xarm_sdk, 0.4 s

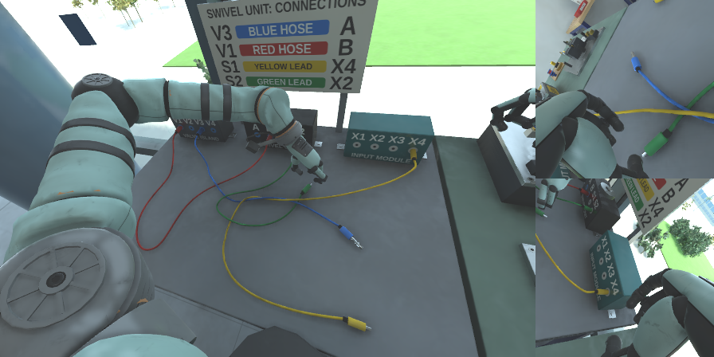R 618 -92 184, 0 0 -100, 48 87 0, 23, tips 14 15 91, 14 64 92, 6 37 62. L 494 216 39, 9 -1 -100, 6 100 0, 19, tips 14 -17 91, 14 -62 91, 6 -36 62. Base. Head 36 39. Camera 181 51 457, 47 46 -75, 57 -81 -13
right.set_servo_cartesian([617.6, -91.9, 183.8, 179.9, 0.0, 151.0])
right.set_gripper_position(240)
right.move_thumb(13.7, 15.1, 90.6)
right.move_index(13.6, 64.0, 91.6)
right.move_middle(5.6, 36.9, 62.1)
left.set_servo_cartesian([494.1, 216.1, 39.3, -179.8, 5.2, 176.4])
left.set_gripper_position(204)
left.move_thumb(13.8, -17.1, 90.7)
left.move_index(13.7, -61.8, 91.3)
left.move_middle(5.7, -36.4, 61.9)
base.move(0.0, 0.0, 0.0)
head.move(36.1, 38.6)

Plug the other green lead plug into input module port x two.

right.set_servo_cartesian([617.5, -91.8, 183.9, 179.9, 0.0, 151.0])
right.set_gripper_position(246)
right.move_thumb(13.7, 14.7, 90.6)
right.move_index(13.1, 64.5, 91.3)
right.move_middle(5.6, 36.9, 62.3)
left.set_servo_cartesian([479.7, 215.8, 2.4, -179.9, 5.3, 173.3])
left.set_gripper_position(126)
left.move_thumb(13.8, -20.8, 90.0)
left.move_index(13.9, -55.1, 91.3)
left.move_middle(5.7, -36.5, 61.3)
